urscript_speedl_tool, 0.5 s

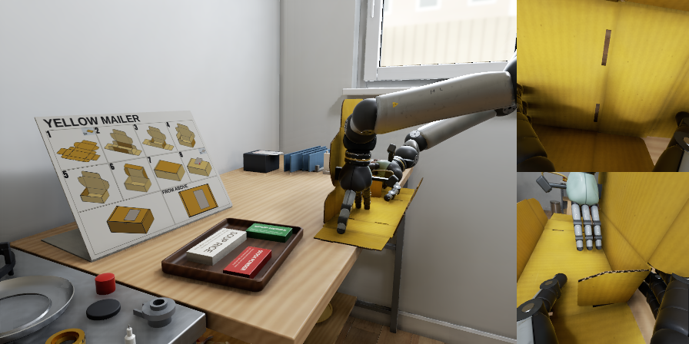R 328 264 1047, -71 29 -65, -71 -27 65, 104, tips 0 -61 144, 23 65 145, 0 60 146, -23 59 147. L 226 300 856, -6 100 4, -43 1 -90, 126, tips 0 103 125, 23 -102 128, 0 -102 129, -23 -102 129. Base. Camera 1138, 0 20 98, 100 1 0

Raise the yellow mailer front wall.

speedl(in_tool([-0.014, -0.005, 0.004, 0.00, 0.00, 0.00]), a=5) # right
rq_move(45) # right
set_thumb([0.000, 0.000, 0.000]) # right
set_index([0.000, -0.009, 0.001]) # right
set_middle([0.000, 0.000, 0.000]) # right
set_ring([0.000, 0.000, 0.000]) # right
speedl(in_tool([0.000, 0.000, 0.000, 0.00, 0.00, 0.00]), a=5) # left
rq_move(0) # left
set_thumb([0.000, 0.000, 0.000]) # left
set_index([0.000, 0.000, 0.000]) # left
set_middle([0.000, 0.000, 0.000]) # left
set_ring([0.000, 0.000, 0.000]) # left
set_base([0.000, 0.000, 0.000])
